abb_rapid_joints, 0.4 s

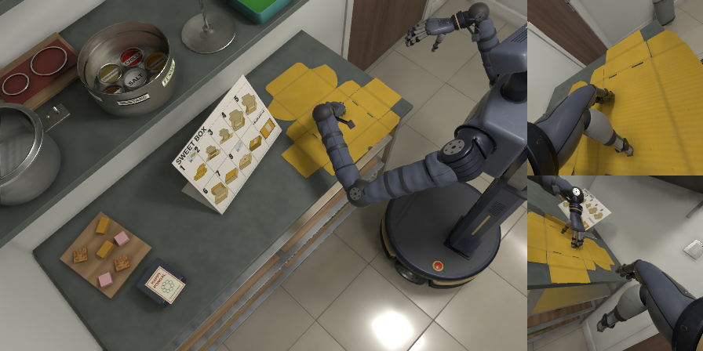R joints 4 23 27 134 70 -90 -23, 429 -260 971, 32 27 -91, 69 58 42, 96, tips 15 -12 123, 21 106 124, 4 106 125, -13 107 122, -28 104 102. L joints 45 35 -44 88 81 -76 -48, 543 142 837, 1 0 -100, -16 99 -1, 96, tips 15 12 123, 21 -106 124, 4 -106 125, -13 -107 122, -28 -104 102. Torso joints 659. Base. Camera 44 1030 2392, 34 -31 -89, -79 -61 -9
T_ROB_R: MoveAbsJ [4.2,23.5,27.2,133.9,69.8,-90.3,-23.3], vmax, fine, tool0;
T_ROB_R: g_MoveTo 96.0;
T_ROB_R: Set_thumb [14.9,-12.0,123.1];
T_ROB_R: Set_index [21.1,105.7,124.2];
T_ROB_R: Set_middle [3.9,106.2,125.3];
T_ROB_R: Set_ring [-12.5,106.7,121.6];
T_ROB_R: Set_little [-28.2,104.4,102.2];
T_ROB_L: MoveAbsJ [45.4,35.3,-43.6,88.1,80.5,-76.5,-47.5], vmax, fine, tool0;
T_ROB_L: g_MoveTo 96.0;
T_ROB_L: Set_thumb [15.1,12.0,123.1];
T_ROB_L: Set_index [21.1,-105.6,124.2];
T_ROB_L: Set_middle [3.9,-105.7,125.1];
T_ROB_L: Set_ring [-12.6,-106.9,121.5];
T_ROB_L: Set_little [-28.1,-104.4,102.2];
Set_torso [659.0];
Set_base [0.0,0.0,0.0];

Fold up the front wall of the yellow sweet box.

T_ROB_R: MoveAbsJ [4.3,23.5,27.2,133.8,69.8,-90.3,-23.3], vmax, fine, tool0;
T_ROB_R: Set_thumb [14.9,-11.9,123.1];
T_ROB_R: Set_index [21.1,105.6,124.3];
T_ROB_R: Set_ring [-12.6,106.7,121.6];
T_ROB_L: MoveAbsJ [44.9,33.2,-45.3,91.5,77.2,-75.6,-41.8], vmax, fine, tool0;
T_ROB_L: Set_middle [4.0,-106.2,125.3];
